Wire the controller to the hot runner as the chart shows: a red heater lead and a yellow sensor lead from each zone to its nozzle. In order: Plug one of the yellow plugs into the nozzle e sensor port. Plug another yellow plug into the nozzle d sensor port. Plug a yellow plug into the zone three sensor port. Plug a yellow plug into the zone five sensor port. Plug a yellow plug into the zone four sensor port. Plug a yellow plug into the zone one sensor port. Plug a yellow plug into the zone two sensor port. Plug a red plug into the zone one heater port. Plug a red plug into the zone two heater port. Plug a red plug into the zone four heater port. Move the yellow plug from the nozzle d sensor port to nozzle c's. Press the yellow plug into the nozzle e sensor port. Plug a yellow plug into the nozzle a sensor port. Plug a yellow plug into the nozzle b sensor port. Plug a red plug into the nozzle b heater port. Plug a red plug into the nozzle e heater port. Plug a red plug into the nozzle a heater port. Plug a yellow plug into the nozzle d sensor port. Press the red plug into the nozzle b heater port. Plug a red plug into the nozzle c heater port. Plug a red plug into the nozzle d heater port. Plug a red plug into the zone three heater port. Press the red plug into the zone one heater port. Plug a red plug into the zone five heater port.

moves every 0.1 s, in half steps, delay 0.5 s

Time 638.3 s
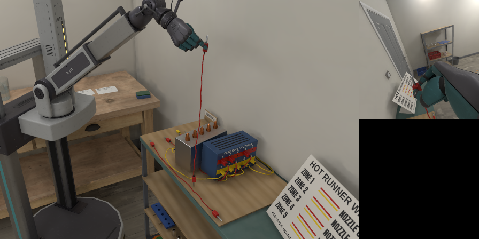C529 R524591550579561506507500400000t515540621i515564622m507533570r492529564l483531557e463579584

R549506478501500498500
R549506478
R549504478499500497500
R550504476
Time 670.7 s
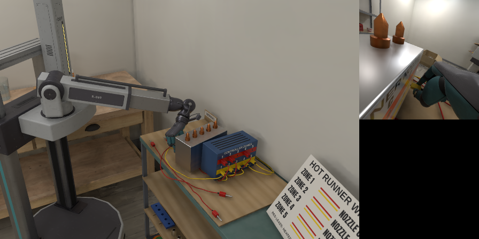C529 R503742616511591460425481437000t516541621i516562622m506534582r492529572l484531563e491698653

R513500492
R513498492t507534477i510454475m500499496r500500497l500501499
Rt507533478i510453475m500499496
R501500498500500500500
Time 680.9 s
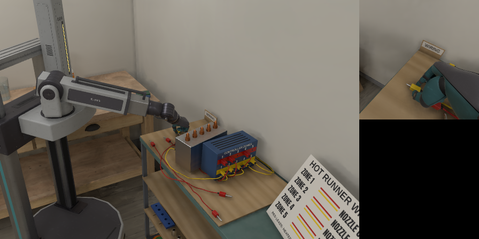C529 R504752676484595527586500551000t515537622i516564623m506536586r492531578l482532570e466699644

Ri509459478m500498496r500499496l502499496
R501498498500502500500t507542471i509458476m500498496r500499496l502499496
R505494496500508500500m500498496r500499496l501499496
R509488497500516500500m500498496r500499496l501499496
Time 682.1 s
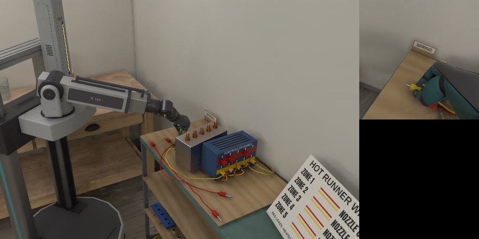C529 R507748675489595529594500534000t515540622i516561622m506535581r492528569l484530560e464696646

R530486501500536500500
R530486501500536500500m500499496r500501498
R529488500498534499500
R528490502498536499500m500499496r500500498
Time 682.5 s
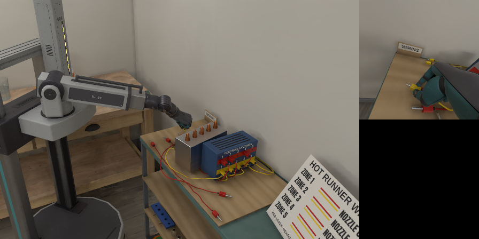C529 R513744675497595531600500508000t515540621i516561622m507534577r492528566l483530558e462693651

R527492499500536500500
R527492499500536500500
R526492498500536500500
R524494497500534500500
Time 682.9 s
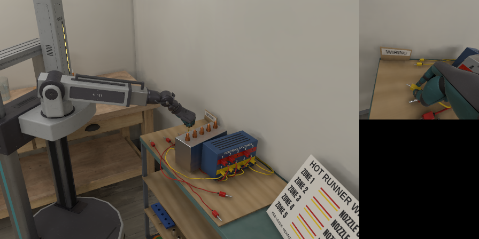C529 R519741676506595531598501480000t515540622i516561622m507533574r492529564l483531557e464690658

R524494492500534500500
R520496492500536500500
R517496490498536499500
R517496490498536499500
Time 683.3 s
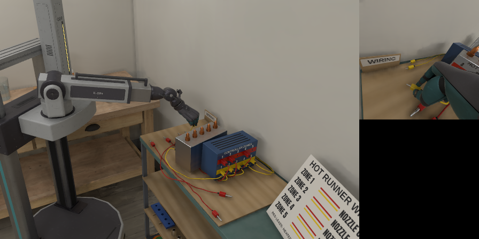C529 R525740676513595528591500458000t515540622i516561622m507532570r492529564l483531556e468689665

R515498488500536500500
R515498488500536500500
R515498486500534500500
R513498485500534500500
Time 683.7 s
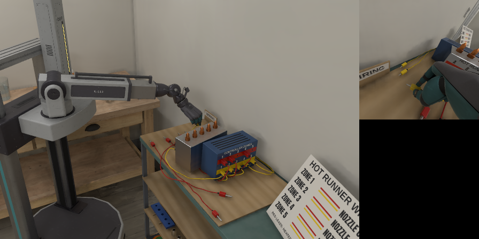C529 R531738675521595523574500433000t515540622i516561622m507532570r492529564l483531556e474688672

R511500483499536502500
R511500483499536502500
R508502481500534500500
R505502479500534500500
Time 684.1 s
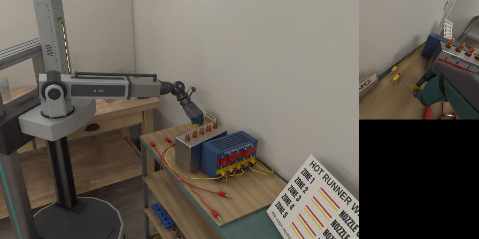C529 R534738673526595518556500417000t515540621i516561622m507532570r492529564l483531556e480688678

R501502477500536500500
R501502477499536502500
R501502477499534502500
R500504476500534500500
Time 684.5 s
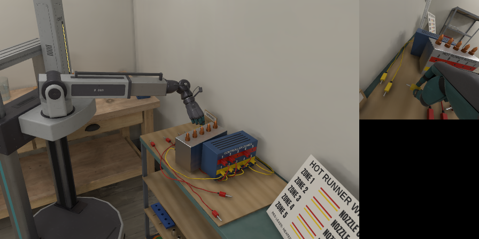C529 R537737669530595509528500404000t515540621i516561622m507532570r492529564l483531556e487688682

R497504472500536500500
R497504472502536501500
R497504472502536501500
R496506473499534502500
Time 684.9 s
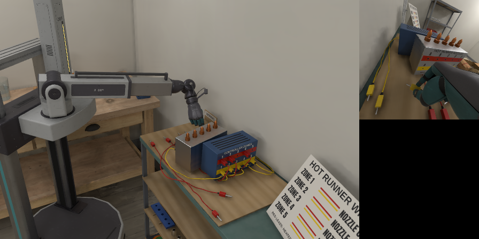C529 R537738665531595500502500400000t515540622i516561622m507532570r492529564l483531556e494688684

R496506473499534502500
R496504473500536500500
R498504474500536500500
R499504477499534502500
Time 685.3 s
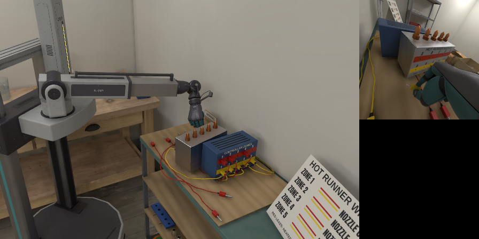C529 R537739659531595492475500403000t515540622i516561622m507532570r492529564l483531556e501689683

R499504477501534503500
R500506478502534501500
R501504481500528500500
R501502488500518500500
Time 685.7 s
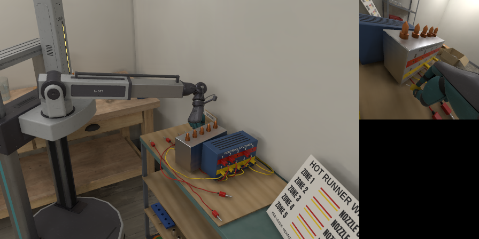C529 R536740653528595484450500413000t515540622i516561622m507532570r492529564l483531556e509690680

R500500493
R501500496500502500500
hold
hold
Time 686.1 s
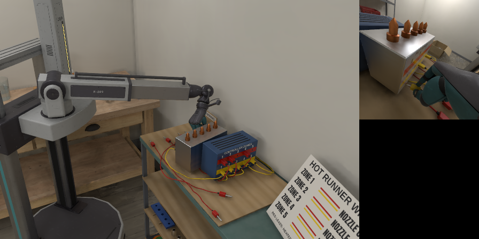C529 R535741648522595478429500429000t515540622i516561622m507532570r492529564l483531556e517691675

hold
R501498498
R501496498
R502496497
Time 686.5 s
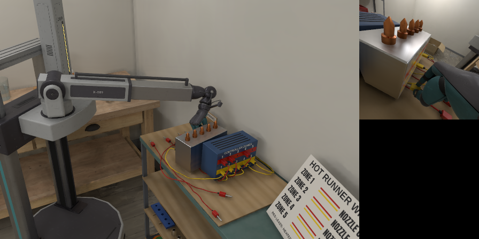C529 R535741647520595476423500436000t515540622i516561622m507532570r492529564l483531556e520692674

R503498495
R502500494
R502500494
R503500495t509541472
R503500495
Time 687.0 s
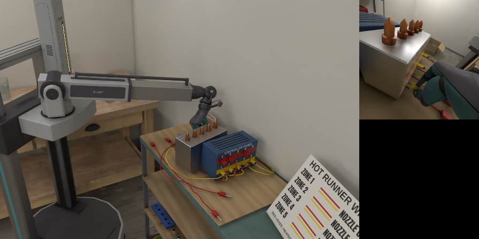C529 R535741647520595476423500436000t515540622i516561622m507532570r492529564l483531556e520691674

R503500495
hold
hold
hold
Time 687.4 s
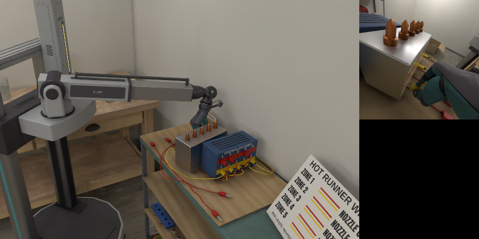C529 R536741646520595476423500436000t515541621i516561622m507532570r492529564l483531556e520691673

R503500495
R504500493
R506500492
R508500491
R507500493
R507500493
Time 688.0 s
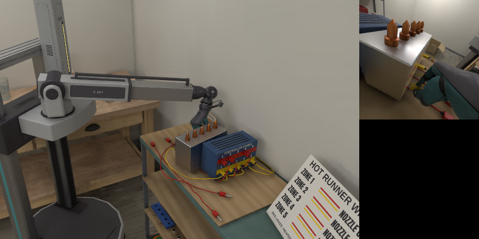C529 R536741646520595476423500436000t515541621i516562622m507532570r492529564l483531556e521691673

R510500492
R510500492
R510500492t509538473i510455475
R513500492
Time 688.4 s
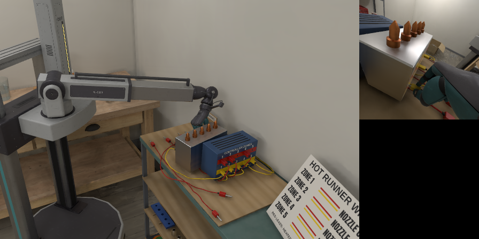C529 R537741645520595476423500436000t515541621i516562622m507532570r492529564l483531556e522691672

R514502490
R502500497500500500500t509536475
R498500496i511452474
hold
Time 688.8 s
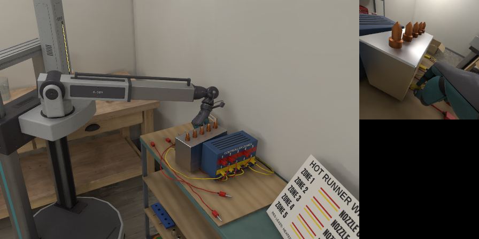C529 R537741645520595476423500436000t515542621i516563622m507532570r492529564l483531556e522691672

hold
hold
hold
R504500493
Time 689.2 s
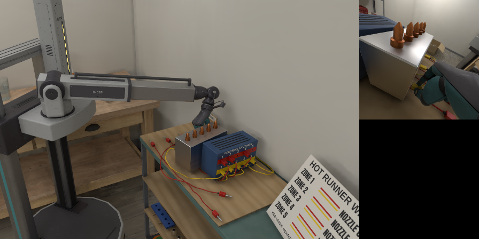C529 R538741645519595476423500436000t515544620i515564622m507533570r492529564l483531556e523691672

R507500493
R508500491
R508500491
R508500491t510535477
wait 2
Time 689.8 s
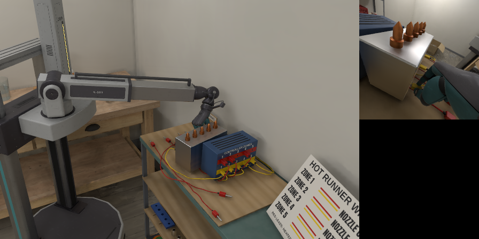C529 R538741645520595476423500436000t515544620i515564622m507533570r492529564l483531556e523691672

R511500491
hold
R511500491
hold
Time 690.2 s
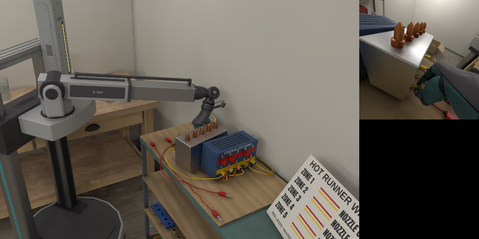C529 R538741645519595476423499436000t514544620i515564623m507533570r492529564l483531556e524691671

Rt508536474i510453475
hold
R510502490
hold
hold
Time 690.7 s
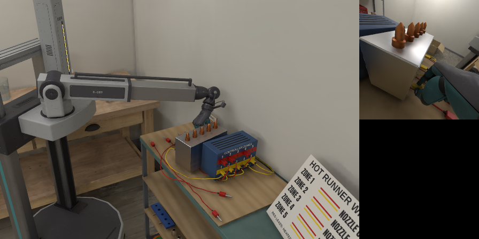C529 R539741645519595476423499436000t514545620i515565623m507533570r492529564l483531556e524691671

R506504494
hold
hold
hold
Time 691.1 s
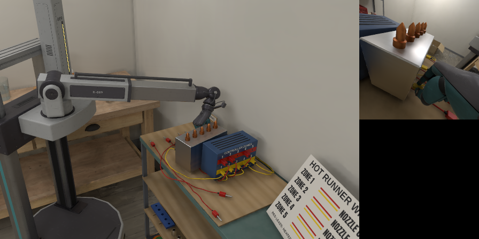C529 R539741644519595476423499436000t512545620i515566623m507533570r492529564l483531556e525691671

hold
hold
R499502497
R497502501
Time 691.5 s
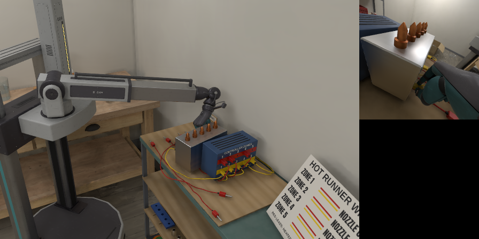C529 R539741644519595476423499436000t512546620i515565623m507533570r492529564l483531556e525692671

R494500501
R494500501
hold
R496500502
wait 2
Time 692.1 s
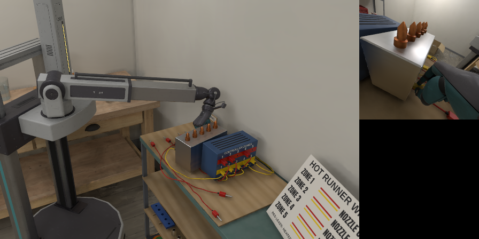C529 R539742644520595476423500436000t513546620i516565623m507533570r492529564l483531556e524692671

hold
R498498499t504519490i504474492r500500499
R499498497t499500500i500501500r500500501
Rt499500500i499501500r500500499
Rt499500500r500500499
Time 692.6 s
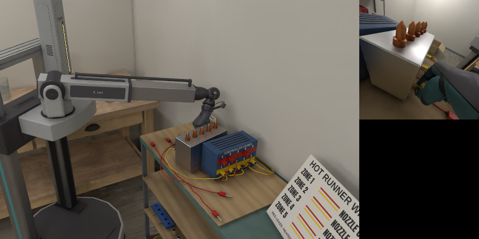C529 R539742644520595476423500436000t514545620i516565623m507533570r492529564l483531556e524692671

Rt499500499i498500500r500500499
R499500497t500500499i499500500
Rt500497499i499503500
Rt500497499i499503500
Ri500502500
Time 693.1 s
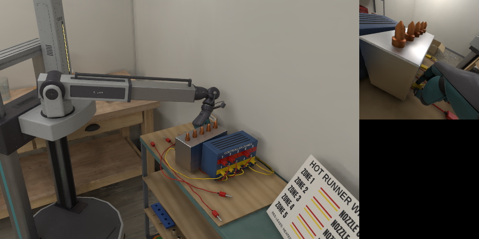C529 R539741644520595476423500436000t515543621i518567623m507533570r492529564l483531557e524692671

R500496500t500495501i500501500m500501505r500500503l500500502
R495482504t501492502m500501507r499501507l500500509
R490468510500498500500t500491502i499500500m499502512r499500505l500500507
R487464515500486500500t500493501i499499500m499502507r499502509l500501509
R488468518500476500500t500496501i499498500m500503506l500501506
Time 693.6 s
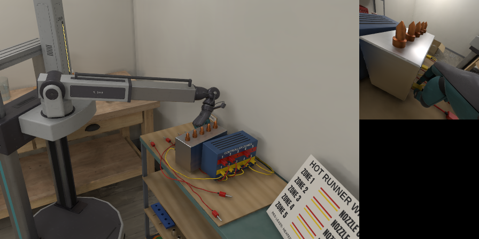C529 R539742644520595476423500436000t514541620i516569623m507532570r493529564l483531557e524692671

R489474519502470501500i500498500m500501503l500501506
R495480518503466502500i500498500m500501503r500501503l500501502
R499484519503464502500i500498500m500501504l500501502
R500486517502464501500i500498500l500501502
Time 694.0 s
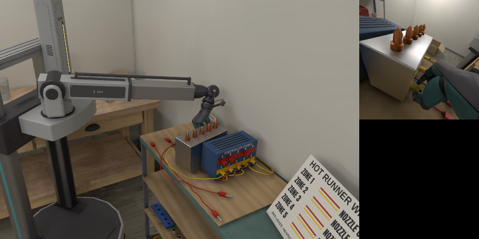C529 R538738645520595476424500435004t515533621i516570623m507533577r492529570l483531563e522689672

R502492516502464501500
R504494515501464503500m500500501
R503498517499464504500
R503500517499466504500
